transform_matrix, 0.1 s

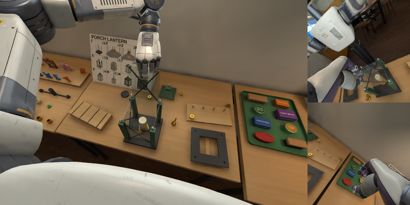R 416 -407 1107, 0 0 -100, 100 -2 0, 22, tips 15 21 124, 15 73 125, 6 43 74, -10 40 66, -21 40 59. L 463 137 1113, -10 0 -100, 98 18 -9, 0, tips 14 -37 124, 23 -49 125, 6 -53 125, -10 -43 57, -22 -42 51. Base. Head 14 55. Camera 120 17 1454, 56 14 -82, 24 -97 0
right matrix: 0.022 1.000 0.003 0.416 1.000 -0.022 0.000 -0.407 0.000 0.003 -1.000 1.107; gripper: 0.022; thumb: 0.015 0.021 0.124; index: 0.015 0.073 0.125; middle: 0.006 0.043 0.074; ring: -0.010 0.040 0.066; little: -0.021 0.040 0.059
left matrix: -0.175 0.980 -0.096 0.463 0.985 0.175 -0.005 0.137 0.012 -0.095 -0.995 1.113; gripper: 0.000; thumb: 0.014 -0.037 0.124; index: 0.023 -0.049 0.125; middle: 0.006 -0.053 0.125; ring: -0.010 -0.043 0.057; little: -0.022 -0.042 0.051
base: 0.000 0.000 0.000
head: 0.240 0.961

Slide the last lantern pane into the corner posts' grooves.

right matrix: 0.022 1.000 0.003 0.416 1.000 -0.022 -0.001 -0.407 0.000 0.003 -1.000 1.107; middle: 0.006 0.044 0.074; ring: -0.010 0.040 0.065; little: -0.021 0.040 0.060
left matrix: -0.175 0.980 -0.095 0.464 0.985 0.175 -0.005 0.137 0.012 -0.095 -0.995 1.113; thumb: 0.017 -0.046 0.121; index: 0.024 -0.050 0.125; middle: 0.006 -0.048 0.123; ring: -0.011 -0.043 0.056; little: -0.021 -0.041 0.052
